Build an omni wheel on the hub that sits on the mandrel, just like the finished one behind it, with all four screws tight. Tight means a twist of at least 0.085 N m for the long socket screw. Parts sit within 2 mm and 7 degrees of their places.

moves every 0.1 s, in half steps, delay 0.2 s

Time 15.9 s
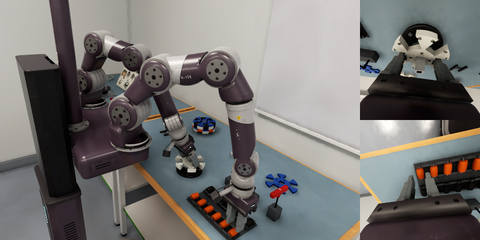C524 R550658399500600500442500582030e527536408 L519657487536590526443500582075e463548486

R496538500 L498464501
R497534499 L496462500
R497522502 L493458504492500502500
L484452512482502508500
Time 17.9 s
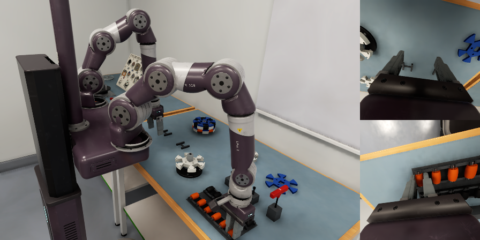C524 R550667399500600500443500582020e530543406 L472644535509600503443502582080e456518529

L418492598500498509500
L426494593499500507500
L437496580
L451504560500500504500
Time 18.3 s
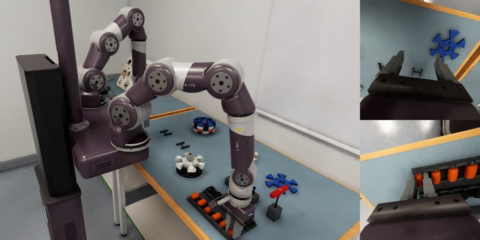C524 R550667399500600500443500582020e530543406 L455644554503600502443500582080e446518547

L463508549500500504500
L467510544500500504500
L468516541499500503500
L476540534499500503500
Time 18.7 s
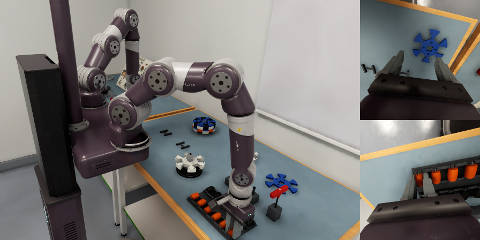C524 R550667399500600500443500582020e530543406 L445647565501600501443500582080e440521557

L485564522e505564550
L494558513501500502500e511556540
L495542507e510542526
L497522502e504522511
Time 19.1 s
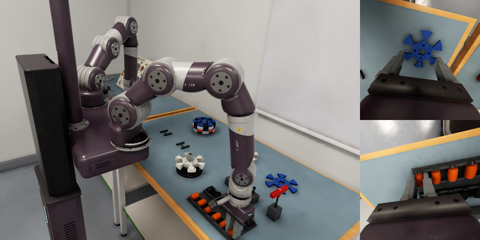C524 R550667399500600500443500582020e530543406 L442657569500600499443501582080e439531566

Le501506502
hold
hold
R498478501
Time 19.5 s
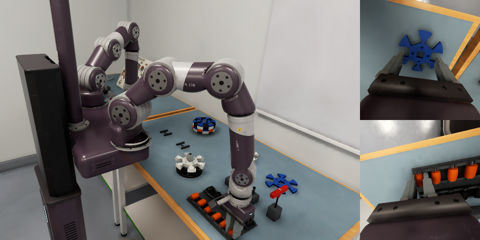C524 R550667399500600500443500582020e530543406 L442660570500600500443500582080e440534567

R498458501
R499440505500498500500
R495432515500494500500
R491420537500486500500
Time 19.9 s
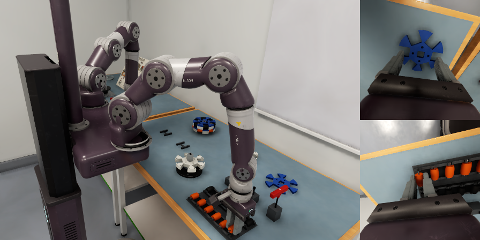C524 R550659400500600500442500582020e527536408 L442660570500600500443500582080e440534567

R487416565500478500500
R482426589501470502500
R477442605503464501500
R475460613503462501500
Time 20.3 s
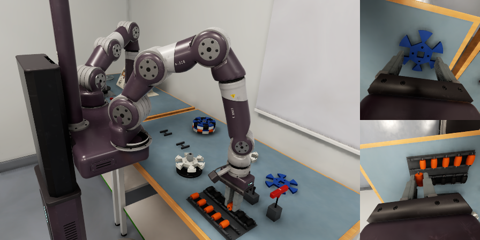C524 R547643412500600499431501572020e519522418 L442660570500600500443500582080e440534567

R475472618503460501500
R474480621503458501500
R474486621503458501500
R474492621503458501500
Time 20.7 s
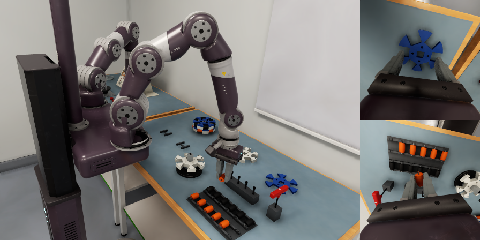C524 R543636437501600499413501550020e513516434 L442660570500600500443500582080e440534567

R473498622504458502500
R474504623504458502500
R474512621503458501500
R477526617503460501500
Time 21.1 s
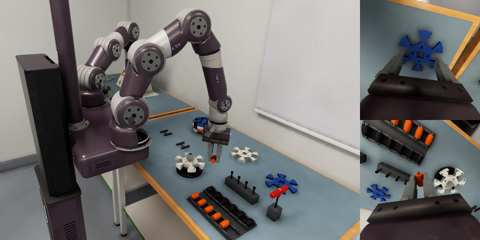C524 R537636463500600499402500521020e509516450 L442660570500600500443500582080e440534567

R478540607503464501500
R484554581503472501500
R489560550504482500500
R494548522
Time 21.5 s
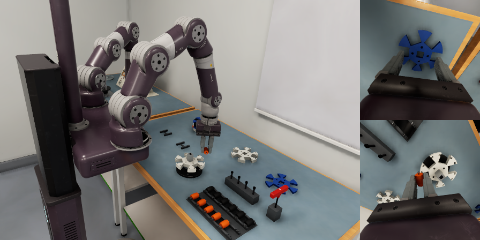C524 R533644485500600498400500496020e509524465 L442660570500600500443500582080e440534567

R497530506502496499500
R498514501
hold
hold
